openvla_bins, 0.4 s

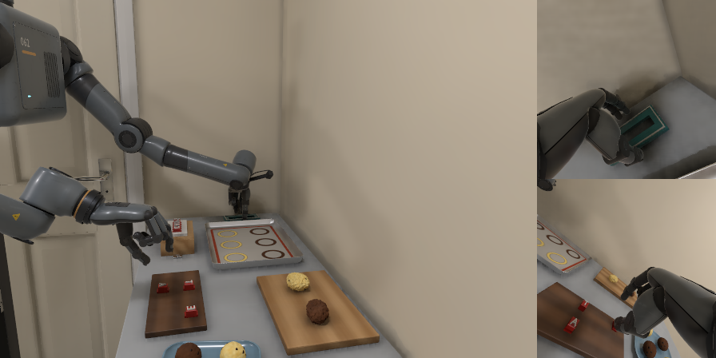R -221 143 747, 41 89 20, 90 -43 8, 19, tips 17 22 124, 26 70 125, 6 44 75, -13 40 66. L -96 118 1356, -1 98 21, 30 20 -93, 65, tips 17 -6 124, 27 -87 125, 6 -88 125, -13 -40 67. Camera 418, 1 -98 -20

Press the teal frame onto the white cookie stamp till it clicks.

128 128 128 128 128 128 50 128 128 128 128 128 128 128 128 128 128 128 128 128 136 130 128 128 128 175 128 128 128 128 128 128 128 128 128 128 128 128
